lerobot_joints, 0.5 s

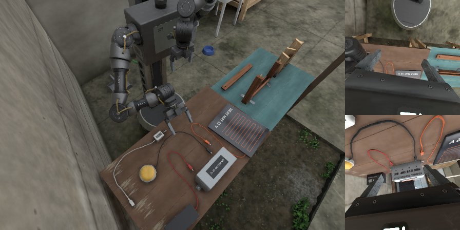R joints 44 35 -68 129 68 -103 2, 554 -224 133, 72 1 -70, -4 100 -2, 110. L joints 141 -7 -102 117 -48 36 -137, 312 -52 293, 0 0 -100, 0 100 0, 110. Torso joints 705. Base. Camera 871 -531 964, -41 32 -85, 59 81 1
{"right_j1.pos": 44.5, "right_j2.pos": 35.2, "right_j3.pos": -68.0, "right_j4.pos": 129.1, "right_j5.pos": 67.7, "right_j6.pos": -102.5, "right_j7.pos": 2.4, "right_grip.pos": 100, "left_j1.pos": 140.5, "left_j2.pos": -7.0, "left_j3.pos": -101.6, "left_j4.pos": 117.1, "left_j5.pos": -47.8, "left_j6.pos": 35.6, "left_j7.pos": -137.1, "left_grip.pos": 100, "t1.pos": 704.9, "forward.pos": 0.0, "left.pos": 0.0, "turn_left.pos": 0.0}

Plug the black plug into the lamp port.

{"right_j1.pos": 44.4, "right_j2.pos": 35.5, "right_j3.pos": -67.9, "right_j4.pos": 129.4, "right_j5.pos": 67.8, "right_j6.pos": -102.5, "right_j7.pos": 2.2, "right_grip.pos": 100, "left_j1.pos": 140.5, "left_j2.pos": -7.2, "left_j3.pos": -101.6, "left_j4.pos": 117.0, "left_j5.pos": -47.9, "left_j6.pos": 35.6, "left_j7.pos": -137.2, "left_grip.pos": 100, "t1.pos": 704.9, "forward.pos": 0.0, "left.pos": 0.0, "turn_left.pos": 2.0}
